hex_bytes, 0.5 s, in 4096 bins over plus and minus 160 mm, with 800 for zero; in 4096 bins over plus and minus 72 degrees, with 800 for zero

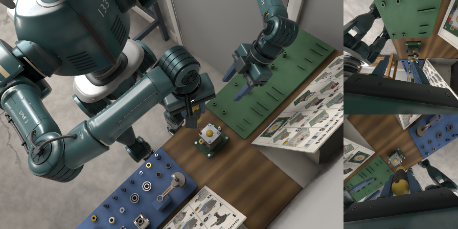R -76 651 299, 0 100 0, -94 0 -34, 33. L 28 728 400, -55 81 -20, 35 0 -94, 60. Base. Camera 888, -18 89 41, 98 20 0

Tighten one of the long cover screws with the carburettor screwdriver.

81A7E880280B7F9E87FFE80080080080080080074E800800800
